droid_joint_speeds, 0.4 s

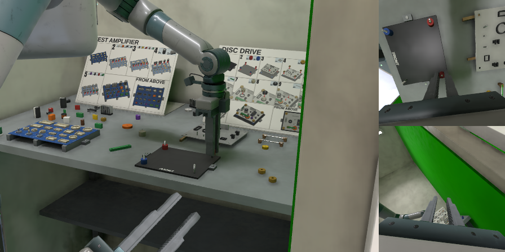R joints -39 37 -36 99 23 74 -148, 221 -215 169, 81 36 46, 58 -43 -69, 30. L joints 56 54 -92 103 62 -66 7, 500 338 30, 0 0 -100, 74 67 0, 17. Torso joints 930. Base. Camera 23 -802 512, 32 89 -31, 94 -33 1

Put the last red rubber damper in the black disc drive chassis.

[0.00, 0.00, 0.00, 0.00, 0.00, 0.00, 0.00, 0.76, -0.01, -0.01, 0.00, -0.02, -0.01, 0.01, -0.01, 1.00, 0.000, 0.000, 0.000, 0.000]
